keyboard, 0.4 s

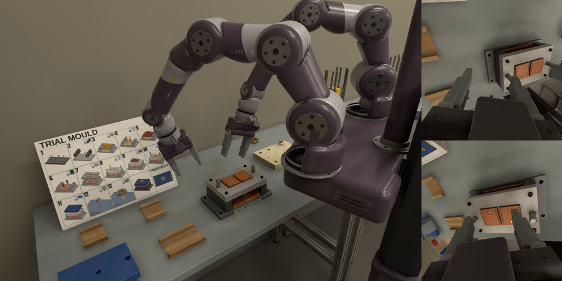R 58 477 864, -30 94 -15, 84 34 42, 66. L -98 477 788, 33 93 19, 90 -37 24, 66. Base. Camera 644, -2 44 90, 100 5 0

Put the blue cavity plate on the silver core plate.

R> a10 r3 k2 e1 j3 L> d4 r1 w10 k4 q7 l3
